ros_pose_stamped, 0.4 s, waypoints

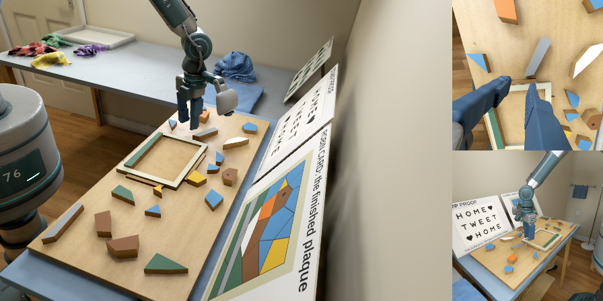R 402 424 86, -1 -1 -100, 99 -13 -1, 31. Camera 887 -199 554, -41 71 -58, 83 55 9
pose: {position: {x: 0.4017, y: 0.4239, z: 0.0863}, orientation: {x: -0.750, y: -0.661, z: 0.004, w: 0.000}}
gripper: {position: 0.0315}

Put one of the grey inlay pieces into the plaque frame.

pose: {position: {x: 0.4245, y: 0.4756, z: 0.0685}, orientation: {x: -0.801, y: -0.599, z: 0.000, w: 0.001}}
